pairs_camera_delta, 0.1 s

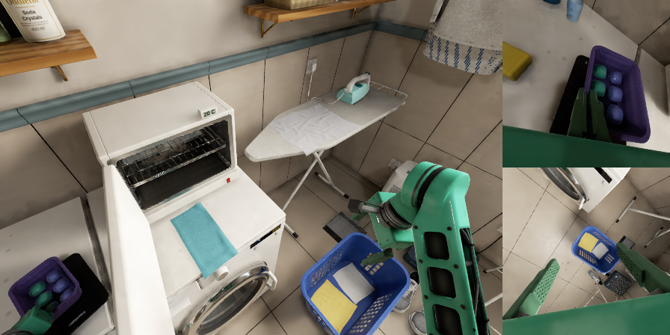R 286 181 571, -10 59 80, 4 -80 60, 104. L -549 365 551, -58 6 81, 56 -69 45, 3. Base. Camera 1575, 0 -71 -70

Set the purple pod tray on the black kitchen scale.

R: position x=+0 y=+0 z=+0 | L: position x=+0 y=+12 z=+12 rotation rx=+0.3 ry=+0.0 rz=+0.0 grip=-3
